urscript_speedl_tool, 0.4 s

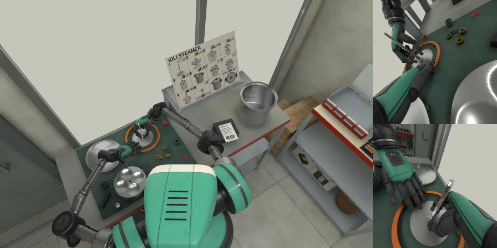R -260 1215 700, -4 93 -36, -99 1 14, 27, tips 15 26 124, 24 67 125, 6 68 125, -10 40 66, -22 40 59. L -326 1243 556, -4 100 -6, -49 -7 -87, 28, tips 56 -104 74, 26 -141 101, 5 -153 103, -17 -145 98, -39 -121 87. Base. Camera 1252, 0 84 54, 100 0 0

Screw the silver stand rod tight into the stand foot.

speedl(in_tool([0.000, 0.003, -0.001, 0.20, 0.01, -0.53]), a=5) # right
rq_move(185) # right
set_thumb([0.000, 0.000, 0.000]) # right
set_index([0.000, 0.000, 0.000]) # right
set_middle([0.000, 0.000, 0.000]) # right
set_ring([0.000, 0.000, 0.000]) # right
set_little([0.002, -0.003, 0.004]) # right
speedl(in_tool([0.000, 0.000, 0.000, 0.00, 0.00, 0.00]), a=5) # left
rq_move(184) # left
set_thumb([0.000, 0.000, 0.000]) # left
set_index([0.000, 0.000, 0.000]) # left
set_middle([-0.001, -0.006, -0.006]) # left
set_ring([0.000, 0.000, 0.000]) # left
set_little([0.000, 0.000, 0.000]) # left
set_base([0.000, 0.000, 0.000])
